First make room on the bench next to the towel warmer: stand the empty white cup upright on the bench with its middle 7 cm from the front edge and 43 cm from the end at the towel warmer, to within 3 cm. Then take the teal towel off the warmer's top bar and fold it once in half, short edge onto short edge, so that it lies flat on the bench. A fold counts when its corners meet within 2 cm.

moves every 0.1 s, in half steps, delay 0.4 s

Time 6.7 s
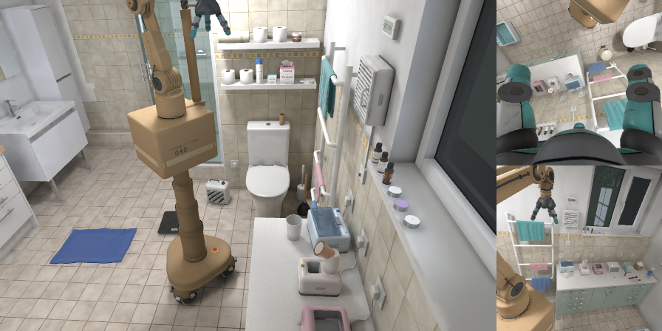C533 R459561601500600500576500565133t500420620i570540620m430540620e376537662

hold
R500502500
R500506500e500506500
R500512500e500514500
R500520500e500522500
R500526500e500528500
R500534500e500536500
R498540499e500542500
R498546499e500544500
R500550500e497544501
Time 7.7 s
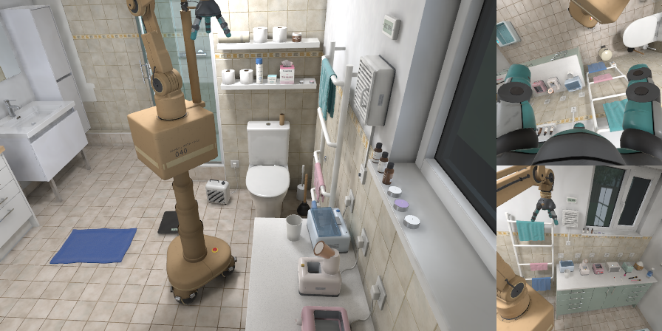C533 R459563601500600500576500565133t500420620i570540620m430540620e376540662

R500554500e497544501
R500548500e497544501
R500544500e500544500
R499542502e500544500
R499542502e500544500
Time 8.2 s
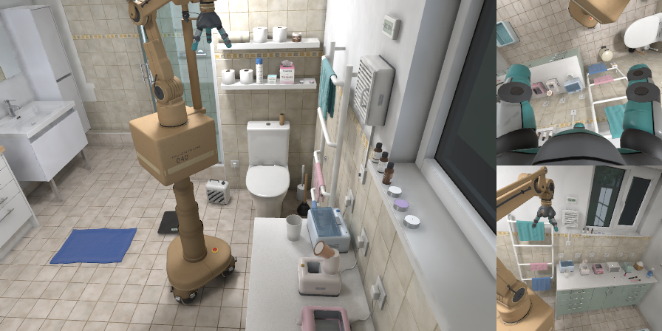C533 R459574601500600500576500565133t500420620i570540620m430540620e376550662

R500542500e500544500
R500544500e500544500
R498542499e500544500
R498544499e500544500
R500542500e500544500
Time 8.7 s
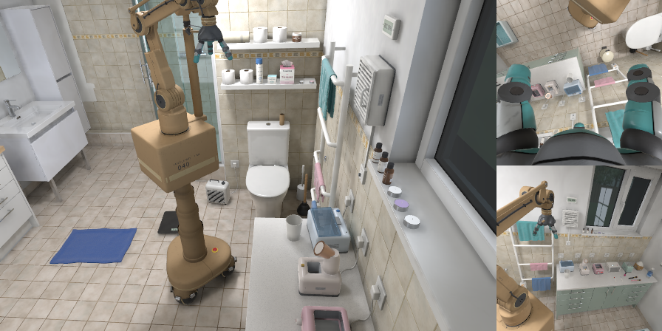C533 R459587601500600500576500565133t500420620i570540620m430540620e375561662

R500544500e500544500
R500544500e500544500
R500542500e500544500
R500540500e500544500
R500544500e500544500
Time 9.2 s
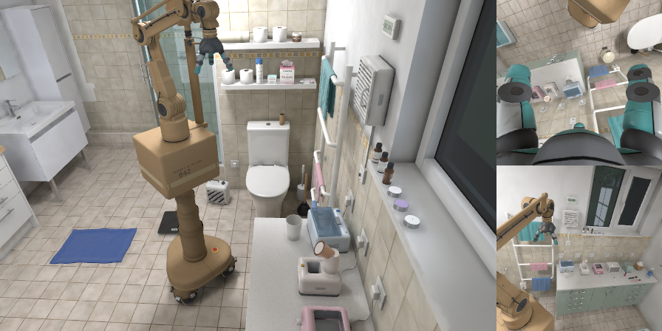C533 R459598601500600500576500565133t500420620i570540620m430540620e376572662

R500546500e499544502
R500544500e500544500
R498540499e500544500
R498544499e500544500
R500544500e500544500
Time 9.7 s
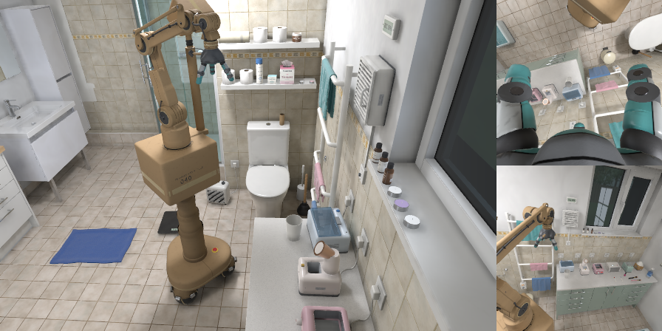C533 R459610601500600500576500565133t500420620i570540620m430540620e376586662

R500542500e500544500
R500542500e500544500
R500542500e500544500
R499544502e500544500
R499542502e500544500
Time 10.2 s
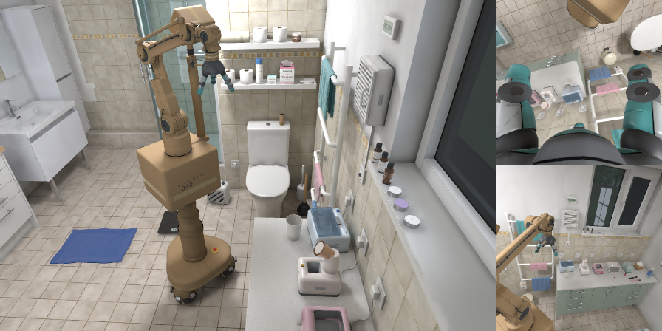C533 R459622601500600500576500565133t500420620i570540620m430540620e376597662

R500542500e500544500
R500546500e500544500
R500546500e500544500
R498542499e500544500
R498542499e500544500
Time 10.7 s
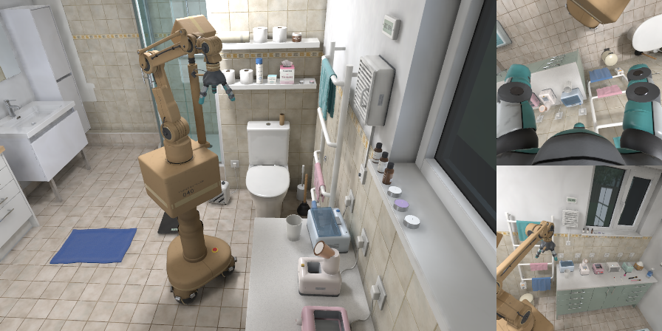C533 R459632601500600500576500565133t500420620i570540620m430540620e376606662

R500544500e500544500
R500542500e500544500
R500542500e500544500
R500544500e500544500
R500544500e500544500
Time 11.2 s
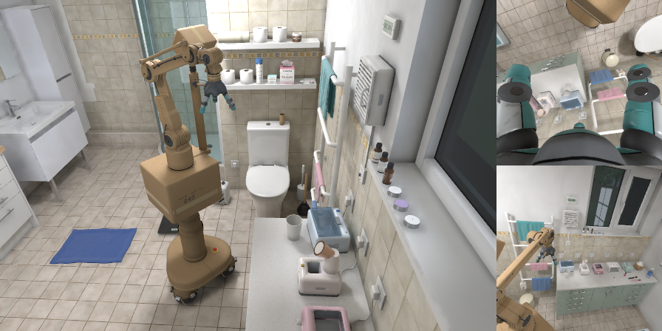C533 R459643601500600500576500565133t500420620i570540620m430540620e376618662

R500540500e500544500
R500534500e503544499
R500526500e503538497
R500520500e503526499
R500512500e500512500
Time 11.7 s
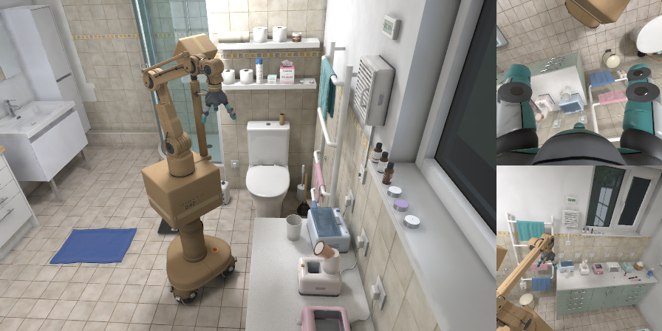C533 R459654601500600500576500565133t500420620i570540620m430540620e376629662

hold
hold
R500502500
hold
hold
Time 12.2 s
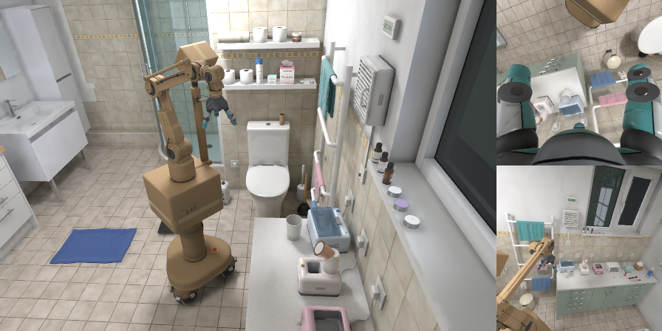C533 R459660601500600500576500565133t500420620i570540620m430540620e376637662

R517526487497502495500t500501500i499499500m501499500
R538552474493504489500t500505500i496498500m504498500
R559578460488506484500i496498500m504498500
R570592451487508481500t500504500i496498500m503498500
R576602447486510479500t500504499i497498499m503498499
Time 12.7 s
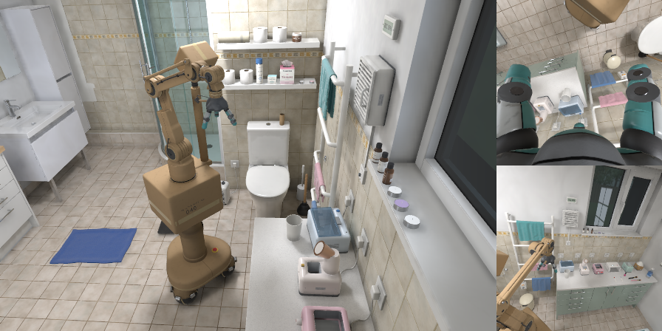C533 R460661601500600500576500565133t500420620i569540620m431540620e376637662

R579604445486510477500t500504500i497498500m503498500
R579604445486508477500
R579604445486508477500t500506502i493496502m507496502
R579604445486508477500t500501500i499500500m501500500
R578604447486510477500t500502500i497498500m503498500
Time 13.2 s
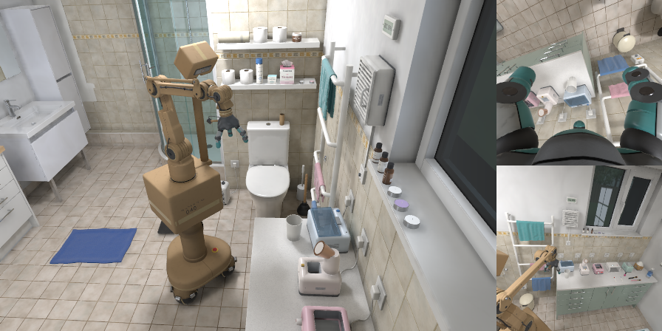C533 R478686588517598488580494560124t500427620i563536620m437536620e381636658

R578602447486510477500t500508500i490494501m510494501
R579602445487508475500t500500499i500500499m500500499
R579602445489508475500t500497499i504502499m497502499
R579604445489508475500
R579604445489508475500
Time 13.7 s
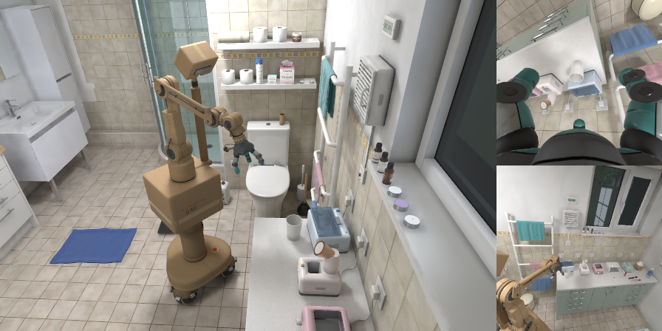C533 R496710575532592477582485555116t500431620i559534621m441534621e392634651

R578604447489508475500
R575600449490506478500
R570594451492506479500
R557574461493506483500
R538552474495504488500
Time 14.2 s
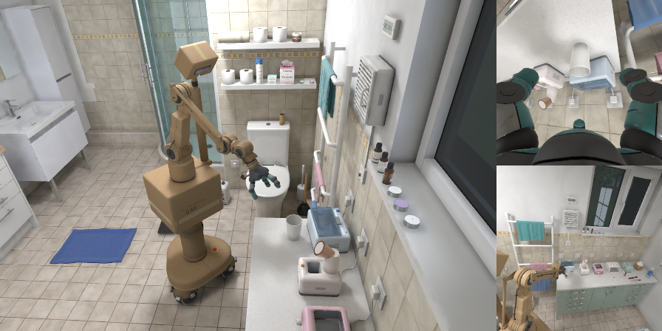C533 R516737561549580465581473551118t500430619i560535620m440535620e414638634

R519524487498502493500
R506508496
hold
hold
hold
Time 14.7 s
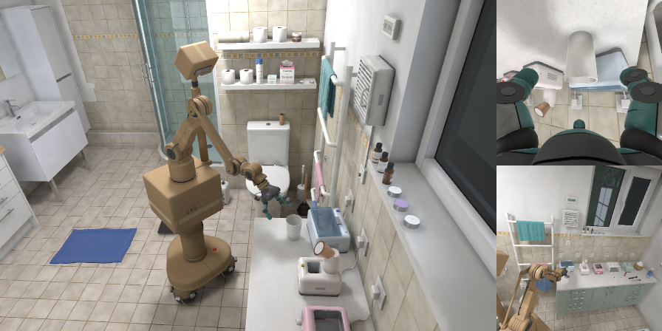C533 R530756551558570458579464550119t500430619i561535620m440535620e436651619

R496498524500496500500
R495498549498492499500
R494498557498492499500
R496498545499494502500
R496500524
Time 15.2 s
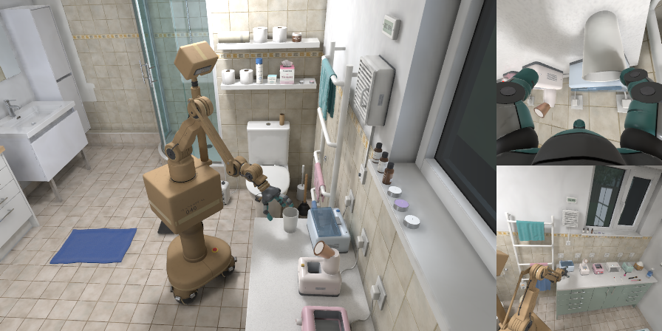C533 R530757551558570458579464550119t500430619i561535620m440535620e437652618

R499500508500498500500
R500500500
hold
R503500499
R518510489
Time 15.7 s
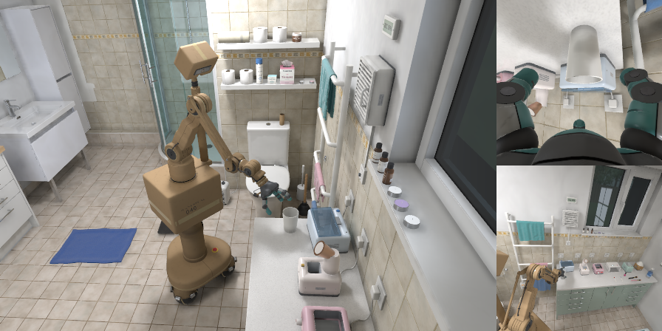C533 R529756561560570460576465554119t500430619i561535620m440535620e435649622

R536520478
R553530467502500501500
R557534466t500502500i499499500m501499500
R549534472t500506500i496498500m504498500
R538530479
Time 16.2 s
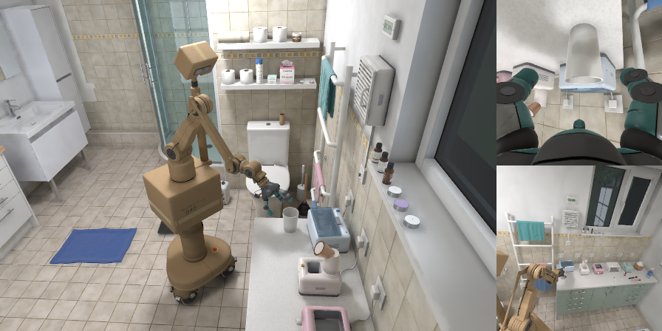C533 R532758560561569461576464554119t500430619i561535620m440535620e437650621

R526526483t500505500i496498500m504498500
R519522485i496498500m503498500
R511514491t500504500i496498500m504498500
Rt500501500i499500500m501500500
Ri499500500m501500500
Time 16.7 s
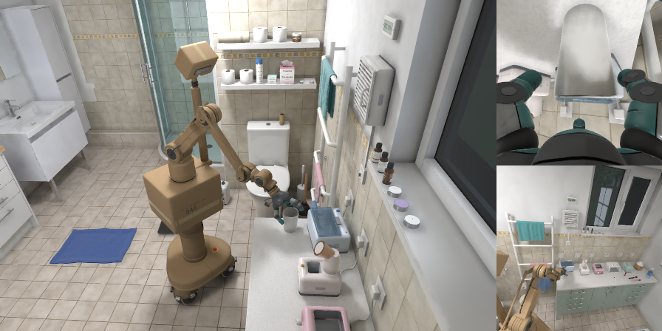C533 R545767552560570461576464554110t500435619i557533620m443533620e448662614

Rt500502500i499499500m501499500
Rt500506500i496498500m504498500
Rt500509500i493496500m507496500
Rt500511500i491495500m509495500
Rt500511500i490494500m510494500
Rt500511500i490494500m510494500
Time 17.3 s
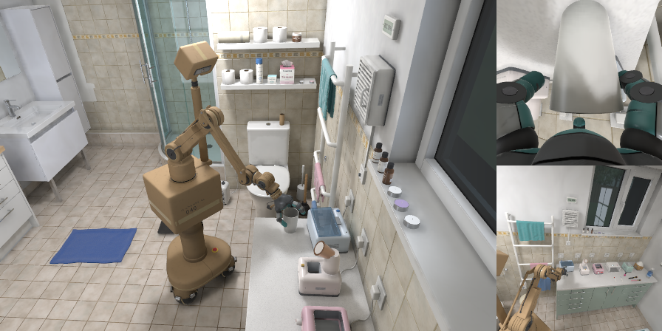C533 R546769551560570461576464554104t500439619i555531620m446531620e449664613

Rt500501500i498499500m501499500
Rt500504499i493496499m504498499
Rt500508498i487493498m508496498
Rt500510498i485492497m510494497
Rt500512497i483491496m510494497
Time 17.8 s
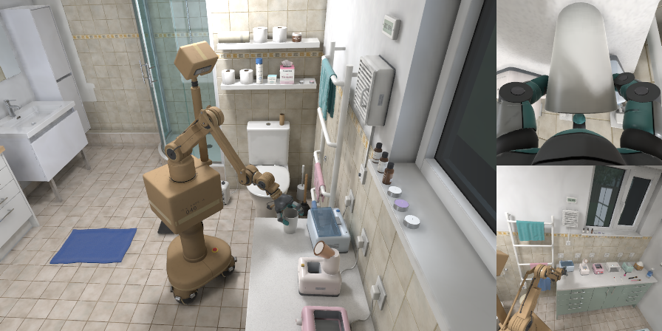C533 R546769551560570461576464554081t500450620i547527620m458524620e449664613

hold
Rt500512498i484491497
Rm501499500
hold
R499494497
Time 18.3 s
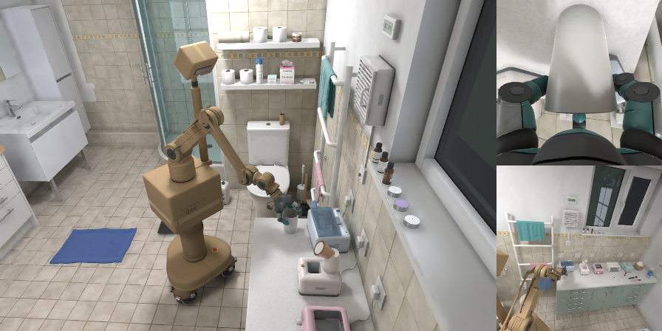C533 R546769551560570461576464554073t500451619i546527620m467519617e449664613

R492476480
R483456461500502500500
R473454434500506500500
R465466413500510500500
R457484392500516500500
R451496377500520500500
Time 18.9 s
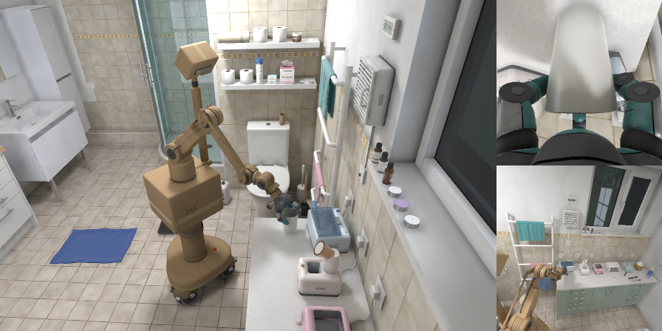C533 R545766548560570461576464554071t500451619i546527620m469518617e448663613

R447500372498522499500
R447502372498522499500
R449502372500522500500
R449502370500522500500
R447502370498522499500
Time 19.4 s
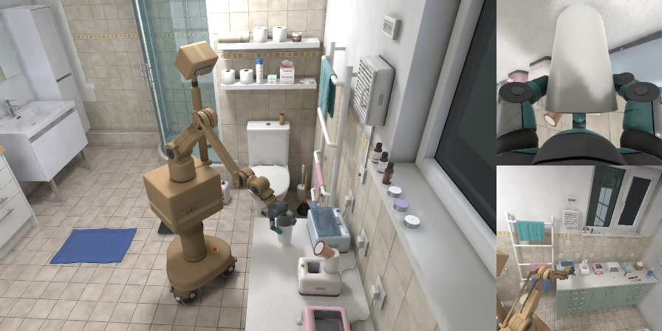C533 R535760523555570454582464544071t500451619i546527620m469518617e442662606

R449502372498522499500
R451500379500520500500
R455502391500518500500
R466510417498514499500
R478518445498508499500
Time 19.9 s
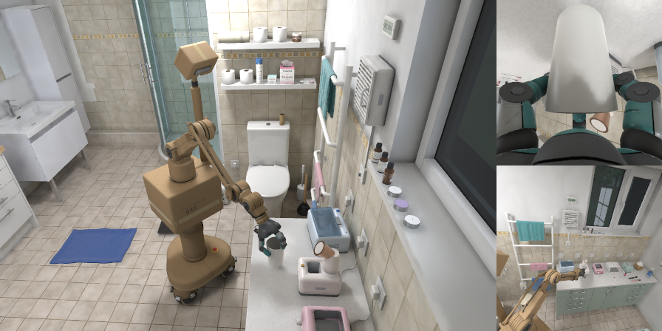C533 R520761486545570444590464526071t500451619i546527620m469518617e439673590

R486526464
R490530474
R494526486
R497520495t500509498i487494498
Rt500503500i496498500
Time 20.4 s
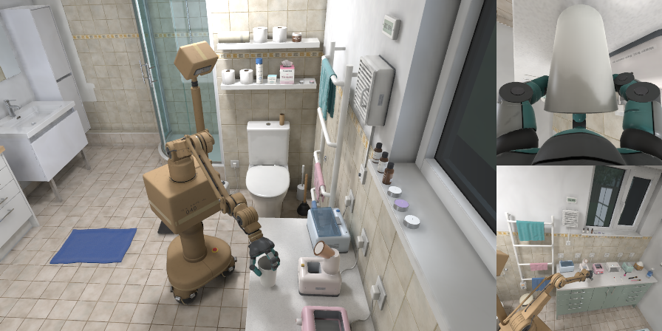C533 R512764467539570440592464517071t500451619i546527620m469518617e437682583

Rt500499500i500500501
Ri501500500m499501500
Rt500499500
Rm498501500
R500500500t500497500i502501500m497502500
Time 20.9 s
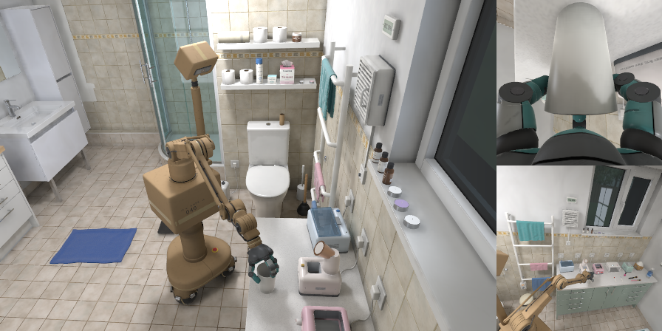C533 R511769465539570440592464518072t500450619i547527620m469518617e437688580

Rt500493500i506503500m491505502
Rt500489500i510506500m484509503
Rt500489500i510506500m481511503
Rt500491500i508505499m483510501
Rt500496500i504502500
Ri501500500
Ri499499500
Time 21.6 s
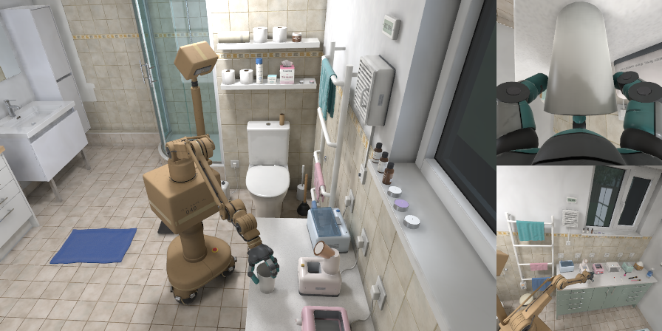C533 R511769465539570440592464518088t500442620i553531620m461522619e437688580

Ri498499500m498501500
Ri497498500
hold
hold
R488472517
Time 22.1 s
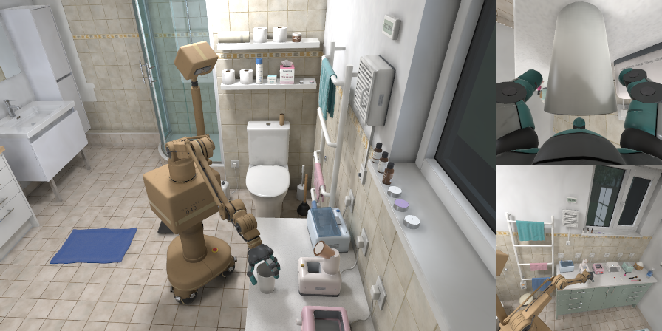C533 R511769465539570440592464518111t500435620i559534620m444532620e437688580

R476440534
R466414552
R466406560501502498500t500501500m501499500
R478410575502506488500t500505500i496498500m504498500
R491416594502510475500t500508500i493496500m507496500
R509430614504516461500t500510500i491495500m509495500
R525444626505520451500t500511500i490494500m510494500
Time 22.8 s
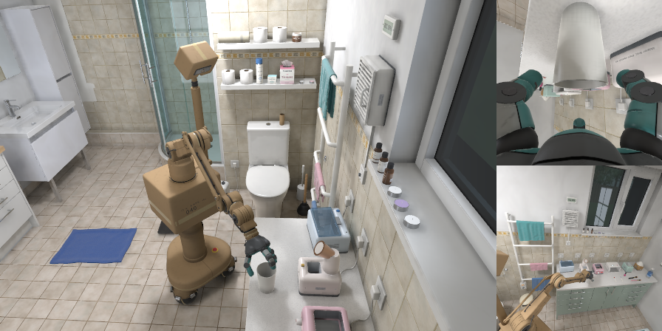C533 R506756472539570440592464517110t500435620i557533620m444533620e432671588

R534452631508518444500t500512500i490494500m510494500
R535452633510516442500t500512500i490494500m510494500
R535450633515512442500t500512500i490494500m510494500
R537450632517508440500t500511500i489494500m511494500
R538452630519504441500t500506500i490494500m507496500
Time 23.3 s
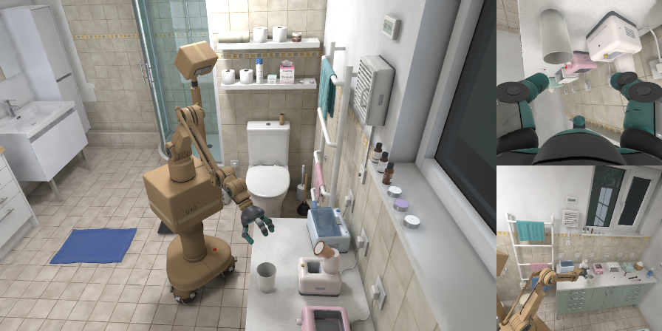C533 R506739496548560436581442507090t500445620i549528620m452528620e427654604

R539452632522500440500t500505500i495497500m505497500
R541452633525498441500t500502499i498499499m502499499
R542452631528496440500t500505498i495497498m506497498
R544452630532492441500t500501500i498499500m502499500
R542456625530488445500t500502500i497498499m503498499
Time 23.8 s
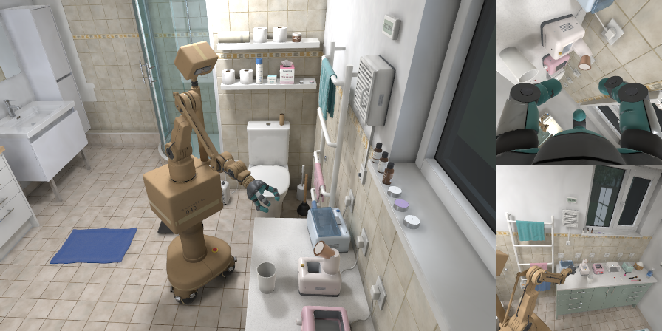C533 R516727530567538436542410490058t500462620i535520620m466520620e422644621

R533468595524488459500t500505498i493496497m506496497
R523480560514490475500t500499500i501500500m500500501
R517486537511492485500t500498501i502501501m498501501
R514488534509494486500
R514486536509494486500
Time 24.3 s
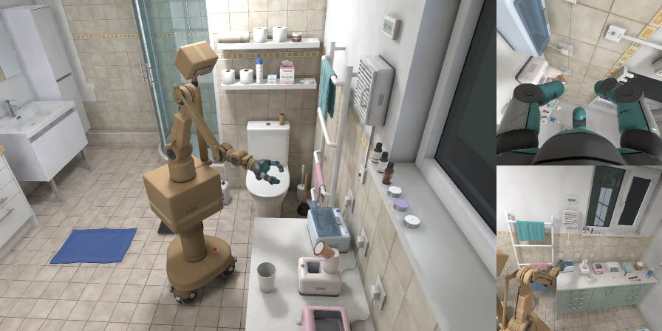C533 R526715562582513445493406467049t500465619i530517619m470517619e419640633

R514488536509494486500
R512488535509494486500
R514488536511494485500
R517482545514492482500
R521478557519488479500
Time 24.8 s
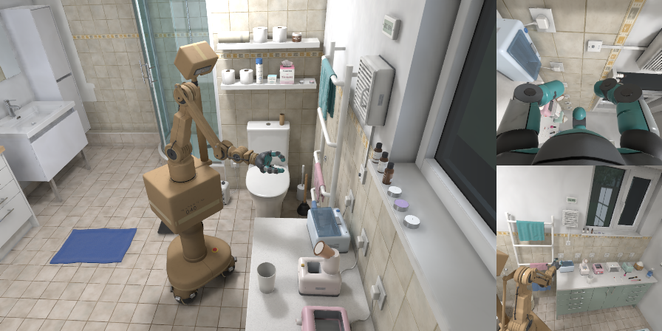C533 R531710574587504452480412456049t500465620i530517619m470517619e419639635

R522476568521486475500
R525474573523484474500
R534468591532478466500
R541458614540470460500
R547454627545462458500
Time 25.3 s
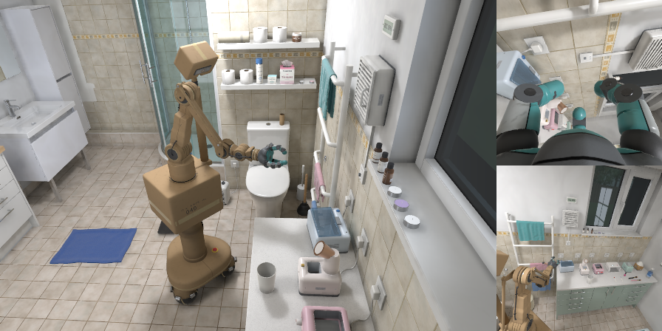C533 R535706586591495459470424443049t500465620i530517619m470518619e420639638

R547454629547460458500
R547454627548458461500
R548454625548456463500
R551456623547454465500
R551456622546452467500
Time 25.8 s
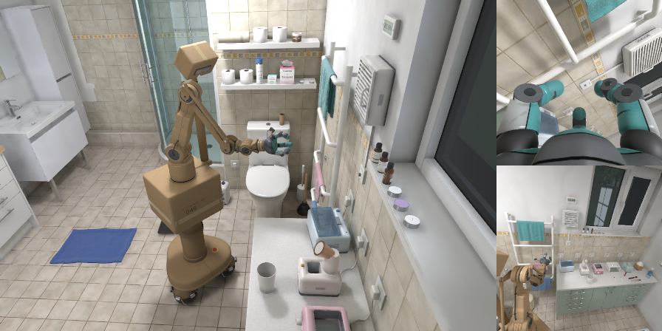C533 R545696612594475476468458415049t500465620i530517619m469518619e425640643

R551456622547450471500
R550456619547450473500
R549456617546450475500
R549460610541452476500
R538468590533460481500
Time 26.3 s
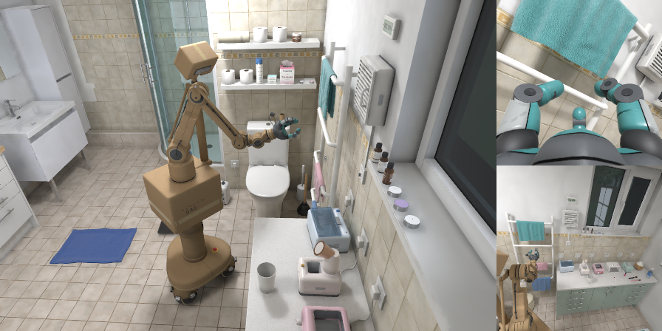C533 R557686640589454494494501400049t500465620i530517619m469518619e433644647

R526476563523472486500
R513486531513484494500
hold
hold
hold
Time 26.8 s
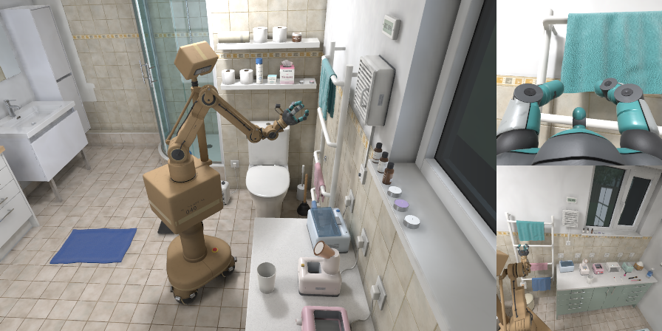C533 R569675668576436507537534413049t500465620i530517619m469518619e444650655

hold
R525500502
R551500506
R569500508
R569500508
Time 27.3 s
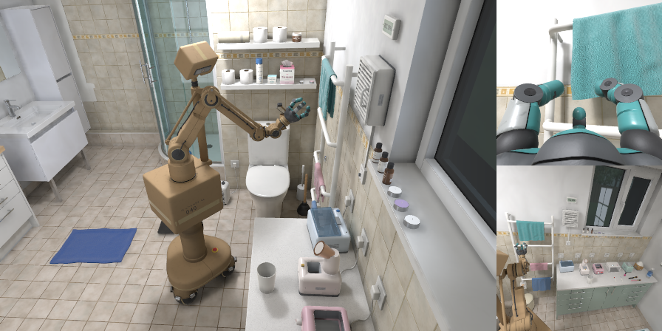C533 R571674672574433509544537418049t500465620i530517619m469518619e446652656

R565498506
R563498506
R545490504498500499500
R527484502
R513482500m497502501
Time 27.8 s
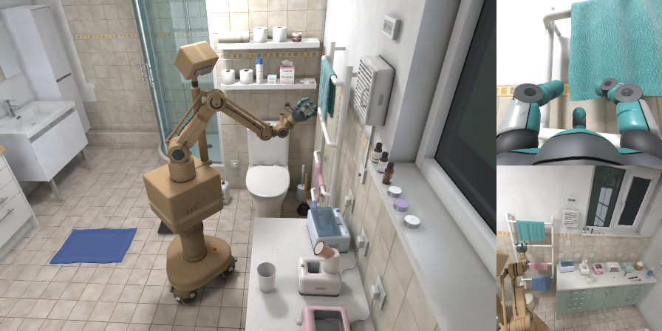C533 R583674673574433509544537418049t500465620i530517619m469518619e453657657

R504480499m497502501
R498486499
Rm499500500
R498498499
Rt500504500i498499500m503498500
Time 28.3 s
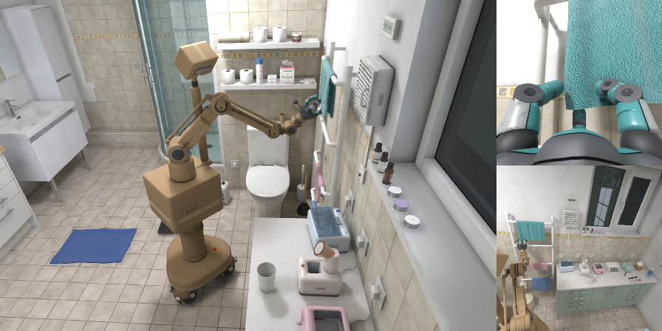C533 R593671674574433510544537418049t500465620i530517619m470517619e458662657

Rt500505500i496498500m505497500
Rt500505500
Rt500505500i496498500m505497500
Rt500505500i496498500m505497500
Rt500505500i496498500m505497500
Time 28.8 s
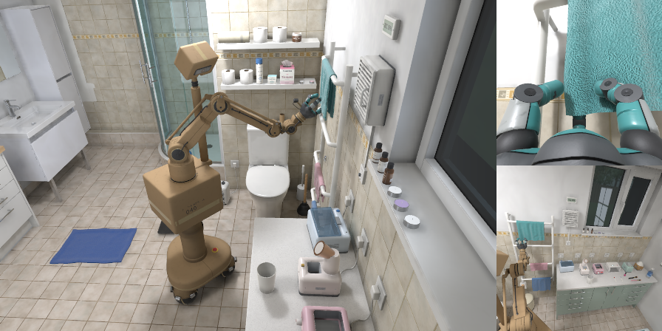C533 R593669674574433510544537418049t500466620i530517619m469518620e457661657

Rt500505500i496498500m505497500
Rt500505500i496498500m505497500
Rt500506500i496497500m506497501
Rt500506500i496497500m507496503
Rt500506499i495497501m507496501
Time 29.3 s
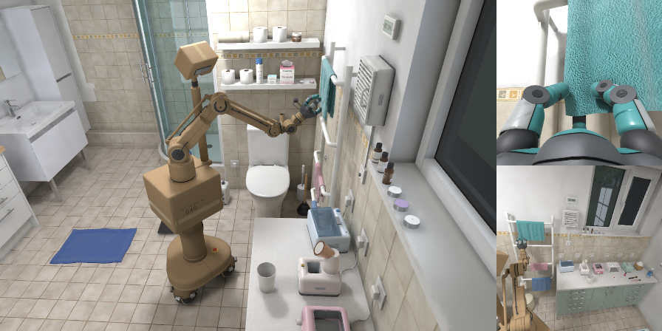C533 R593669674574433510544537418034t500473620i525514620m476514620e457661657

Rt500506500i494497503m507496499
Rt500506500i494496502m507496497
Rt500505500i493496499
Rt500506499
Rt500505498
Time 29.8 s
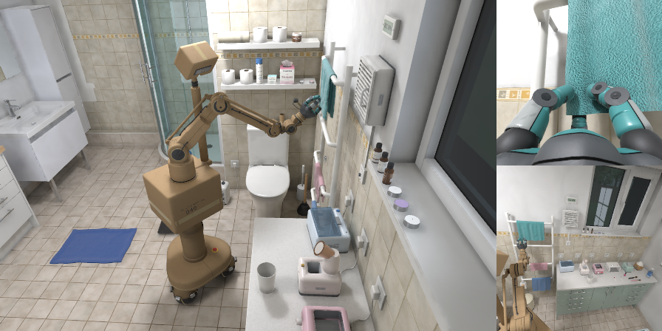C533 R593669674574433510544537418021t500482620i520511620m482511624e457661657

Rt500505498
Ri498499499
Rt500501500
Rm498501501
Ri501501501
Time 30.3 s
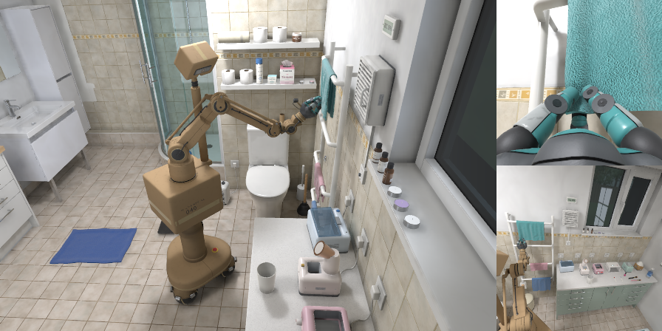C533 R593669674574433510544537418006t500489620i513508622m487507622e457661657

Rt500509495i492496495m509495494
Rt500516488i482490485m520488484
Rt500521482i475486475m527485474
Rt500521482i477487476m527484473
Ri478487477
